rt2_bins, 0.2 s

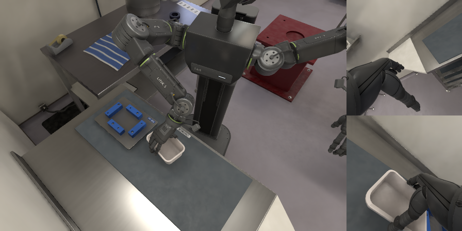R 507 -39 108, 1 -1 -100, 89 -45 1, 81, tips 12 -19 98, 18 88 104, 4 90 103, -10 87 102, -23 85 87. L 324 466 274, 0 0 -100, -100 0 0, 81, tips 13 10 103, 18 -89 104, 3 -90 105, -11 -90 102, -24 -88 86. Base. Camera 825 150 844, -52 -25 -82, -43 90 0

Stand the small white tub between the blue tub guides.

0 117 86 127 127 127 136 2 128 128 128 128 128 128 128 128 128 128 128 128 128 128 128 128 128 128 128 128 128 0 128 128 128 128 128 128 128 128 128 128 128 128 128 128 128 128 128 128
